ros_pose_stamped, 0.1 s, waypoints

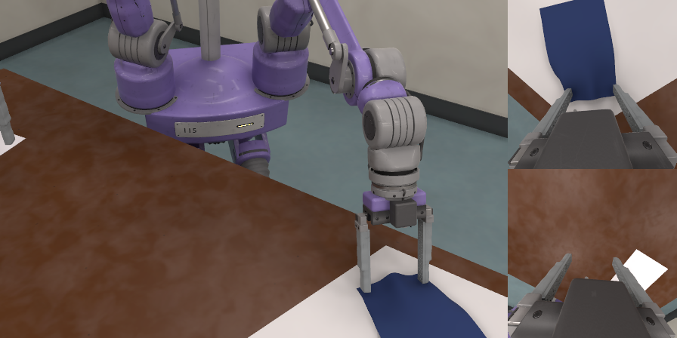R 404 -424 178, 0 0 -100, -21 -98 0, 80. L 680 177 24, 38 0 -93, 1 -100 0, 80. Camera 1171 -126 644, -78 14 -61, 18 98 -1
right_pose: {position: {x: 0.4044, y: -0.4237, z: 0.1782}, orientation: {x: -0.995, y: 0.103, z: 0.000, w: 0.000}}
right_gripper: {position: 0.0800}
left_pose: {position: {x: 0.6795, y: 0.1765, z: 0.0241}, orientation: {x: -0.981, y: -0.003, z: -0.192, w: 0.001}}
left_gripper: {position: 0.0800}

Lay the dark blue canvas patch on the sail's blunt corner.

right_pose: {position: {x: 0.4050, y: -0.4230, z: 0.1783}, orientation: {x: -0.995, y: 0.103, z: 0.000, w: 0.000}}
left_pose: {position: {x: 0.6704, y: 0.1774, z: 0.0551}, orientation: {x: -0.982, y: -0.002, z: -0.190, w: -0.001}}
